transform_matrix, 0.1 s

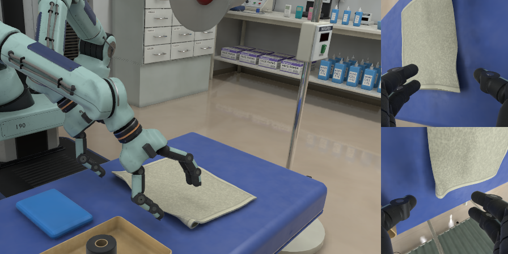R 859 -136 89, 42 41 -81, 10 87 49, 91, tips 0 -59 176, 15 55 178, -15 54 178. L 607 -113 91, 45 44 -77, -10 -84 -53, 93, tips 0 62 176, 15 -54 178, -15 -55 178. Camera 1395 -731 569, -60 71 -36, 74 66 7
right matrix: -0.900 0.105 0.422 0.859 0.291 0.867 0.406 -0.136 -0.323 0.488 -0.811 0.089; gripper: 0.091; thumb: 0.000 -0.059 0.176; index: 0.015 0.055 0.178; middle: -0.015 0.054 0.178
left matrix: 0.885 -0.100 0.455 0.607 -0.321 -0.839 0.439 -0.113 0.337 -0.535 -0.775 0.091; gripper: 0.093; thumb: 0.000 0.062 0.176; index: 0.015 -0.054 0.178; middle: -0.015 -0.055 0.178

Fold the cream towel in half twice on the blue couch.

right matrix: -0.951 -0.013 0.309 0.846 0.102 0.930 0.353 -0.132 -0.292 0.367 -0.883 0.095; gripper: 0.089; thumb: 0.000 -0.057 0.176; index: 0.015 0.054 0.178
left matrix: 0.854 -0.274 0.442 0.623 -0.439 -0.835 0.331 -0.093 0.279 -0.477 -0.834 0.098; gripper: 0.089; thumb: 0.000 0.056 0.177; middle: -0.015 -0.054 0.178
